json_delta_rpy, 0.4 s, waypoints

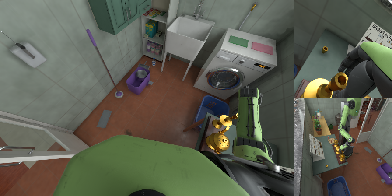R 426 -549 300, 0 1 -100, -47 -88 -1, 39, tips 15 19 125, 24 73 126, 6 73 125, -10 40 65. Base. Camera 113 12 932, 47 9 -88, 18 -98 0

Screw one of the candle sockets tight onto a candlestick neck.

{"arm": {"position": {"x": 3.2, "y": 0.8, "z": -0.9}, "rotation": {"roll": 5.1, "pitch": 12.5, "yaw": 44.2}, "grip": 0.24, "thumb": {"thumb_x": 0.1, "thumb_y": 9.1, "thumb_z": 0.0}, "index": {"index_x": 0.0, "index_y": -9.5, "index_z": 0.0}, "middle": {"middle_x": 0.0, "middle_y": -8.5, "middle_z": 0.1}, "ring": {"ring_x": 0.0, "ring_y": 0.0, "ring_z": 0.4}}}
